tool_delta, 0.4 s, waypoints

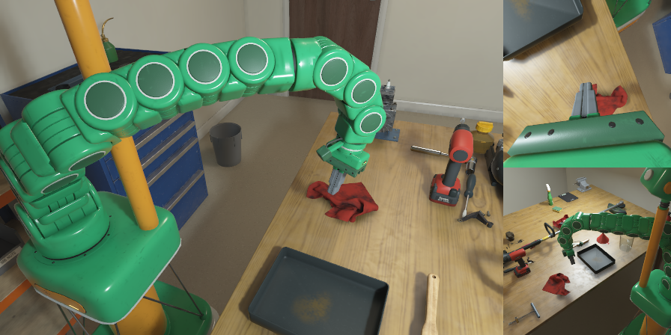R 178 549 653, -19 98 -1, -71 -14 69, 0. Camera 1460, -4 58 81, 100 6 0

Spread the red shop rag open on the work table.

R468507541499498548501
